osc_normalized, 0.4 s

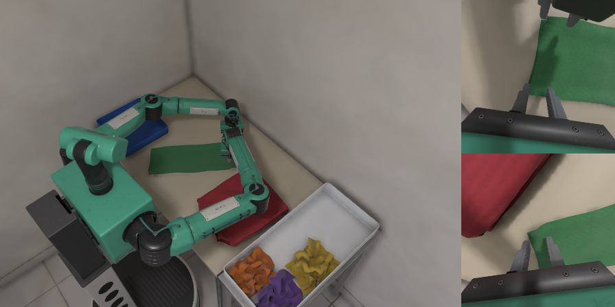R 666 -1 56, 6 8 -100, -72 70 1, 31. L 752 91 56, -7 -9 -99, -78 63 0, 31. Base. Camera -114 -799 1543, 43 44 -79, 72 -69 0

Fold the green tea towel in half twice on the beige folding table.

[0.003, 0.006, -0.013, 0.000, 0.001, 0.014, 0.44, 0.000, -0.001, -0.020, 0.000, 0.000, 0.000, 0.44, 0.000, 0.000, 0.000]
